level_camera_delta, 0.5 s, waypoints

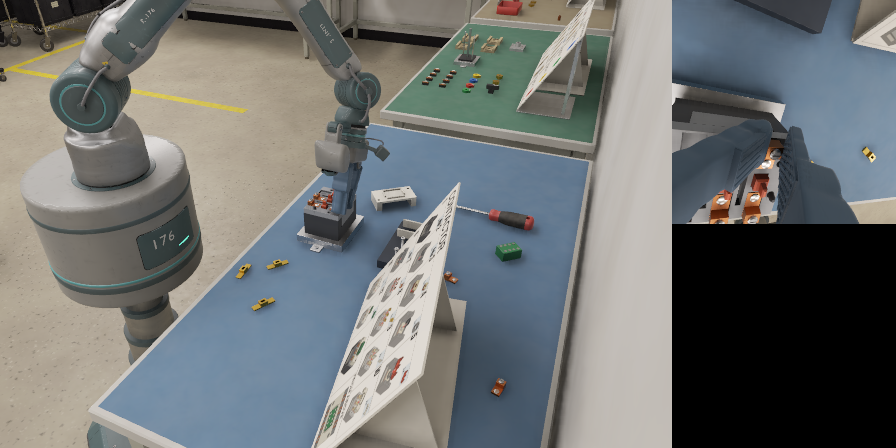R -3 635 974, -16 92 -35, -40 -38 -84, 12. Base. Camera 732, -1 57 82, 100 2 0

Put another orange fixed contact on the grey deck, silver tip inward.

R500499500500500500515 B500500500
